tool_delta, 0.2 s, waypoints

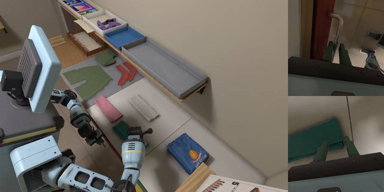R 12 997 458, 16 98 14, 64 0 -77, 46. L -275 1137 538, 31 95 8, -73 29 -62, 18. Base. Camera 1831, 3 75 66, 100 -3 0

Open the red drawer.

R500500500 L500508500498500501499 B500500500
